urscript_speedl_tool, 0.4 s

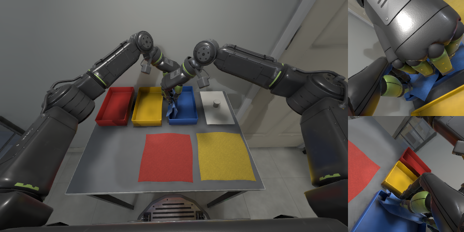R -8 376 395, 0 99 10, -100 0 -2, 0, tips 14 39 126, 21 52 126, 4 50 125, -13 47 122, -27 49 109. L -8 386 500, 0 99 16, -100 0 -3, 0, tips 16 -39 126, 22 -52 126, 4 -48 126, -12 -47 122, -28 -49 109. Base. Camera 488, 0 77 63, 100 0 0

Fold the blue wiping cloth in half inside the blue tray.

speedl(in_tool([0.004, -0.036, 0.032, 0.00, 0.00, 0.00]), a=5) # right
rq_move(255) # right
set_thumb([0.000, 0.000, 0.000]) # right
set_index([0.000, 0.000, 0.000]) # right
set_middle([0.000, 0.000, 0.000]) # right
set_ring([0.000, 0.000, 0.000]) # right
set_little([0.000, 0.000, 0.000]) # right
speedl(in_tool([0.003, -0.034, 0.027, 0.00, 0.00, 0.00]), a=5) # left
rq_move(255) # left
set_thumb([0.000, 0.000, 0.000]) # left
set_index([0.000, 0.000, 0.000]) # left
set_middle([0.000, 0.000, 0.000]) # left
set_ring([0.000, 0.000, 0.000]) # left
set_little([0.000, 0.000, 0.000]) # left
set_base([0.000, 0.000, 0.000])
